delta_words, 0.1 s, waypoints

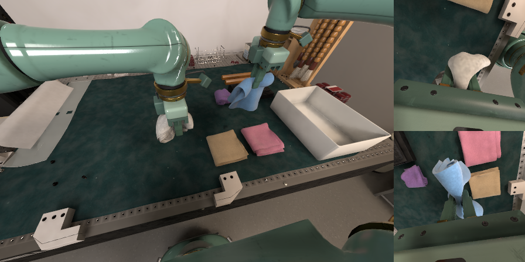R 195 236 416, -2 100 8, 22 8 -97, 13. L -56 295 260, 0 100 0, 25 0 -97, 18. Base. Camera 1289, 0 76 65, 100 0 0

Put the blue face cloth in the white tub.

R right 0 tipaway 0 close 4 L right 0 tipaway 0 close 5 B501494501
